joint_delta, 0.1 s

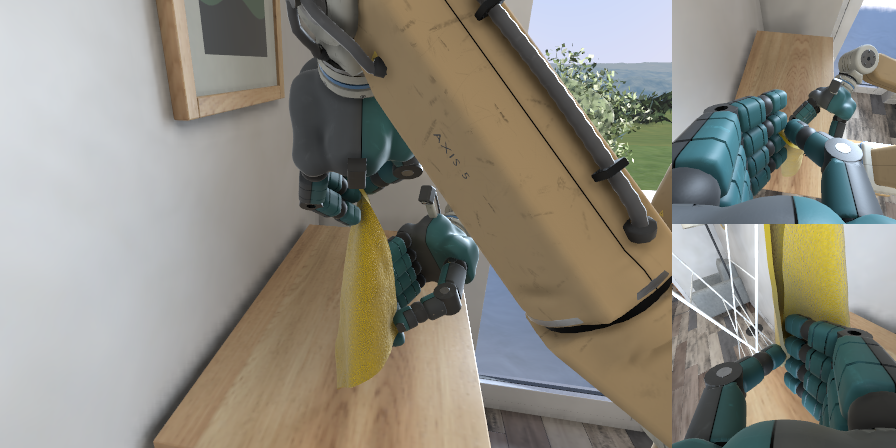R joints 5 -2 104 59 -73 39, 515 5 1102, 41 85 -34, 86 -48 -19, 0, tips 0 -12 178, 43 12 182, 14 12 183, -14 12 183, -43 12 182. L joints 46 15 96 66 -106 53, 573 28 1299, 10 -73 -68, -99 -14 1, 0, tips 0 14 181, 43 -7 184, 14 -7 184, -14 -7 184, -43 -7 184. Torso joints 724. Camera 506 472 1423, 19 -91 -38, -98 -20 0

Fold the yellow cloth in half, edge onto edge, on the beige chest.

R499502507493496500501t500502500i500498499m500498499r500498499l500498499 L502499498498499514500t500490496i500505498m500505498r500505498l500505498
